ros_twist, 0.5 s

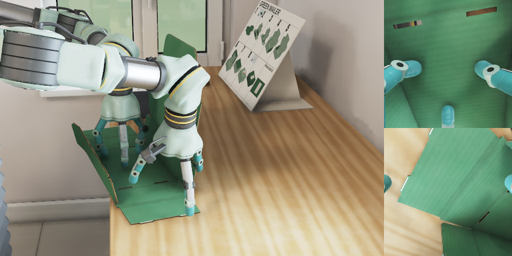R 602 -219 825, -7 23 -97, -27 93 24, 142, tips 0 -82 146, 71 41 146, -71 41 147. L 504 13 802, 0 1 -100, 83 56 0, 75, tips 0 46 147, 39 -22 147, -39 -23 147. Base. Camera 495 -1341 1355, 12 93 -34, 99 -13 0

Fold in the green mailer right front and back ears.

right_twist: {linear: {x: -0.041, y: -0.018, z: 0.002}, angular: {x: 0.00, y: 0.00, z: -0.03}}
right_gripper: {position: 0.142}
right_thumb: {thumb_x: 0.000, thumb_y: 0.000, thumb_z: 0.000}
right_index: {index_x: 0.000, index_y: 0.000, index_z: 0.000}
right_middle: {middle_x: 0.000, middle_y: 0.000, middle_z: 0.000}
left_twist: {linear: {x: 0.000, y: 0.000, z: 0.000}, angular: {x: 0.00, y: 0.00, z: 0.00}}
left_gripper: {position: 0.075}
left_thumb: {thumb_x: 0.000, thumb_y: 0.000, thumb_z: 0.000}
left_index: {index_x: 0.000, index_y: 0.000, index_z: 0.000}
left_middle: {middle_x: 0.000, middle_y: 0.000, middle_z: 0.000}
cmd_vel: {linear: {x: 0.000, y: 0.000}, angular: {z: 0.000}}
